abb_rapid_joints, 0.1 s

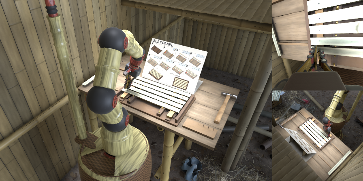R joints -17 -28 62 95 23 48 3, 419 202 864, 1 30 -95, -1 -95 -30, 2. Torso joints 65. Base. Camera -522 -485 1713, 66 44 -61, 54 -84 -2
MoveAbsJ [-16.8,-27.8,61.7,95.0,23.0,47.7,2.6], vmax, fine, tool0;
g_MoveTo 2.5;
Set_torso [65.0];
Set_base [0.0,0.0,0.0];

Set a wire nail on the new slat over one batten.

MoveAbsJ [-14.0,-28.5,63.9,95.4,29.4,47.5,-4.8], vmax, fine, tool0;
g_MoveTo 0.4;
Set_base [-0.2,0.0,0.0];
